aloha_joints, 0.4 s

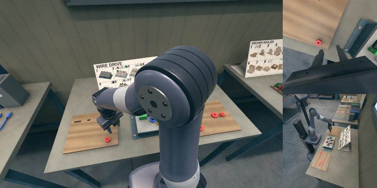R joints -38 22 103 0 55 1, 347 227 110, 0 -1 -100, 61 -79 0, 44. Torso joints 500. Base. Head -10 46. Camera 20 141 677, 69 -12 -72, -17 -99 0
[-0.668, 0.388, 1.802, -0.005, 0.955, 0.013, 0.40, 0.500, 0.000, 0.000, 0.000, -0.170, 0.802]

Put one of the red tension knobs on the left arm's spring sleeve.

[-0.790, 0.492, 1.778, 0.004, 0.870, 0.036, 0.40, 0.500, 0.000, 0.000, 0.000, -0.170, 0.802]
